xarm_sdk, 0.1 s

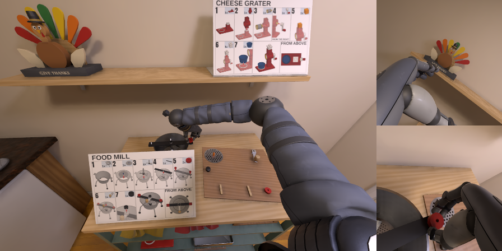R 608 -248 176, 1 1 -100, 42 -91 -1, 22, tips 15 26 124, 24 62 125, 6 63 125, -10 43 56, -22 42 50. L 373 329 550, 59 -80 -10, -78 -53 -34, 96, tips 15 12 123, 21 -106 124, 4 -106 125, -13 -107 122, -28 -104 102. Base. Camera 131 -34 646, 75 -31 -58, -39 -92 0
right.set_servo_cartesian([607.6, -247.5, 176.1, -179.6, -0.6, 24.7])
right.set_gripper_position(194)
right.move_thumb(15.2, 26.0, 123.9)
right.move_index(24.0, 62.3, 125.1)
right.move_middle(6.4, 63.3, 124.8)
right.move_ring(-10.3, 42.9, 55.7)
right.move_little(-22.0, 42.1, 50.4)
left.set_servo_cartesian([372.6, 329.0, 550.2, -106.9, -69.5, -127.6])
left.set_gripper_position(850)
left.move_thumb(15.0, 12.0, 123.1)
left.move_index(21.1, -105.6, 124.2)
left.move_middle(4.0, -106.2, 125.3)
left.move_ring(-12.6, -106.9, 121.5)
left.move_little(-28.1, -104.4, 102.2)
base.move(0.0, 0.0, 0.0)

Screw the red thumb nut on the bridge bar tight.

right.set_servo_cartesian([607.2, -246.1, 176.1, -179.8, 0.1, -3.8])
right.set_gripper_position(59)
right.move_thumb(18.0, 37.7, 120.9)
right.move_index(22.5, 54.7, 122.7)
right.move_middle(6.2, 57.1, 122.9)
right.move_ring(-10.4, 43.2, 55.3)
right.move_little(-21.6, 42.1, 50.4)
left.set_servo_cartesian([372.9, 329.5, 550.1, -106.8, -69.5, -127.8])
